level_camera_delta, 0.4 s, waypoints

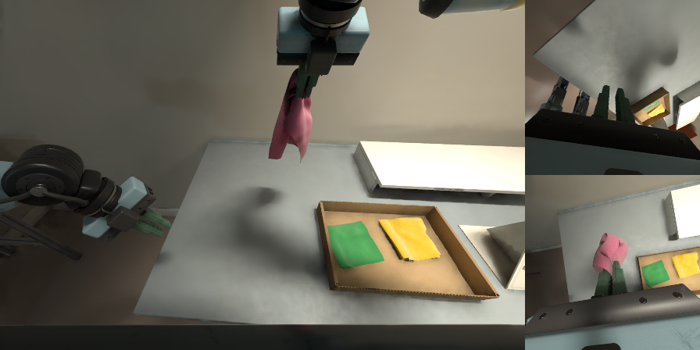R 77 136 356, 1 88 47, 100 0 -1, 3. L -229 384 209, 40 91 9, 69 -36 63, 12. Base. Head 0 46. Camera 577, 0 72 70, 100 0 0

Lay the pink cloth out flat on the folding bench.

R500500500500500500502 L534487537487469464499 B500500500
